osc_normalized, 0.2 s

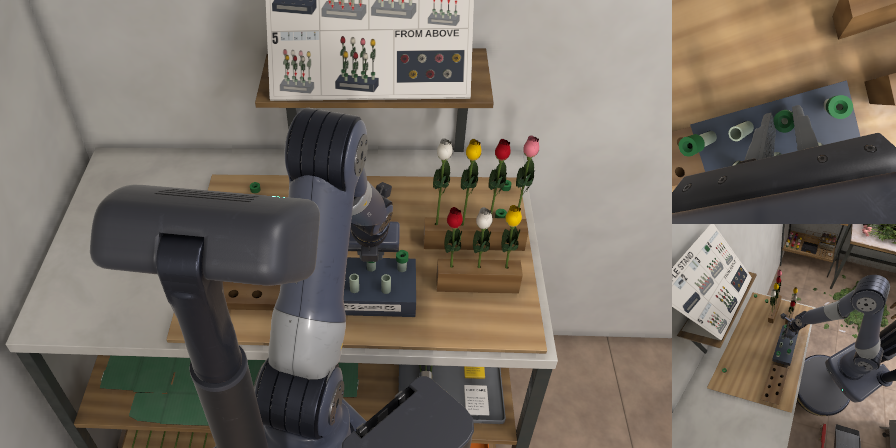R 301 -369 907, 27 -26 -93, -71 -71 0, 24. Base. Camera -423 293 2014, 54 -43 -72, -66 -75 -5

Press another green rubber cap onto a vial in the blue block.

[-0.001, 0.002, -0.025, 0.000, 0.000, 0.000, 0.99, 0.000, 0.000, 0.000]
